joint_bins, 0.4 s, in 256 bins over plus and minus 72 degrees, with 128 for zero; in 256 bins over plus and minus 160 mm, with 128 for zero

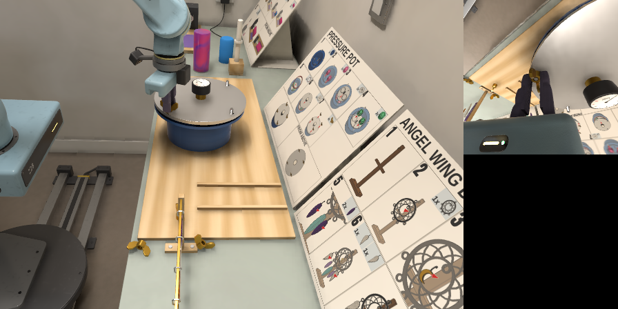R joints 12 25 14 112 -22 52 13, 516 -10 137, 1 0 -100, 35 94 1, 14. Torso joints 447. Base. Camera 565 -737 549, 11 79 -60, 99 -8 8

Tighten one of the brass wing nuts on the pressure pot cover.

122 128 120 127 132 129 153 0 128 128 128 128
